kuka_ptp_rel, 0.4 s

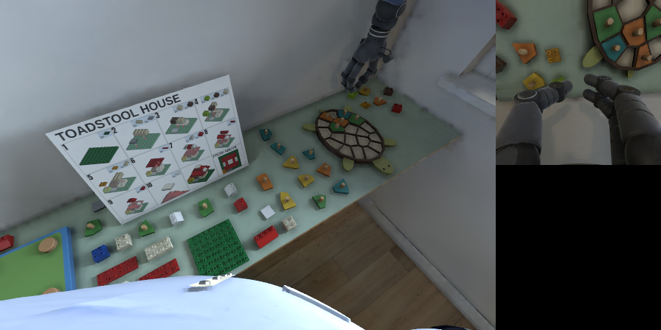R joints 108 23 -122 70 -72 24 10, 955 -228 91, -1 0 -100, -58 81 1, 18, tips 0 -21 176, 15 19 178, -15 19 178. Torso joints 607. Base. Camera 128 11 612, 56 13 -82, 22 -97 0

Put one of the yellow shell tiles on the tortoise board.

PTP_REL {A1 -1.89, A2 -4.83, A3 -5.86, A4 -15.44, A5 0.73, A6 7.54, A7 -15.12}
GRIP(18.0)
